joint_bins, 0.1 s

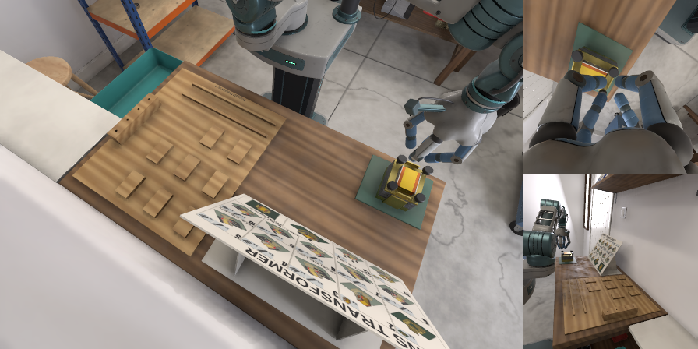R joints -1 -78 49 54 1 77 -84, 328 500 141, 0 0 -100, -95 30 0, 26, tips 0 -23 157, 23 0 158, 0 23 157, -23 0 157. Torso joints 593. Base. Camera 758 335 617, -37 -21 -91, -51 86 1

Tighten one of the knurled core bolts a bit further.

130 126 126 130 130 127 92 42 128 128 128 128 128 128 128 128 128 128 128 128 128 128 128 128
